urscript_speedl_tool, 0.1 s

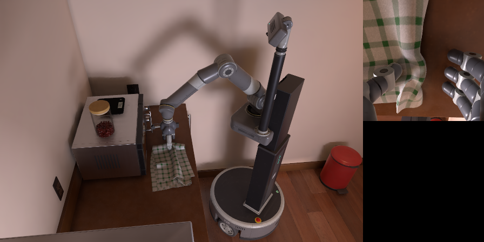R -96 1214 1257, 0 100 1, -8 -1 100, 69, tips 0 -47 176, 30 45 178, 0 45 178, -30 45 178. Camera 2166, -1 64 77, 100 1 0

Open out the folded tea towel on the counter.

speedl(in_tool([0.002, -0.014, -0.088, 0.04, -0.01, 0.00]), a=5)
rq_move(139)
set_thumb([0.000, 0.000, 0.000])
set_index([0.000, 0.000, 0.000])
set_middle([0.000, 0.000, 0.000])
set_ring([0.000, 0.000, 0.000])
